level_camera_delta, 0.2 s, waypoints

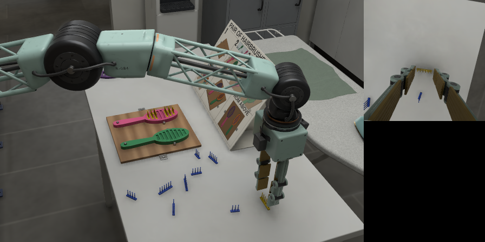R 247 844 808, 0 100 0, 33 0 -94, 52. Base. Camera 1779, 1 60 80, 100 -1 0

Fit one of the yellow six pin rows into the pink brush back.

R499514499 B500501500
